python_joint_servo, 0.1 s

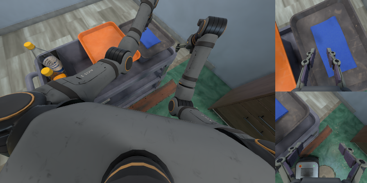R joints 27 -9 108 -13 -109 -5, 584 -192 937, 44 -5 -90, -1 -100 5, 106. L joints 61 -16 45 -26 -87 33, 733 119 929, 37 24 -90, 41 -91 -7, 36. Torso joints 660. Camera 110 11 1367, 35 7 -93, 20 -98 0
right.servo_j([0.479, -0.163, 1.888, -0.229, -1.898, -0.085])
right.gripper.move(0.106)
left.servo_j([1.062, -0.282, 0.793, -0.458, -1.527, 0.574])
left.gripper.move(0.036)
torso.move(0.660)

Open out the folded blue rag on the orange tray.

right.servo_j([0.491, -0.162, 1.891, -0.229, -1.914, -0.086])
left.servo_j([1.064, -0.284, 0.809, -0.458, -1.542, 0.567])
torso.move(0.646)
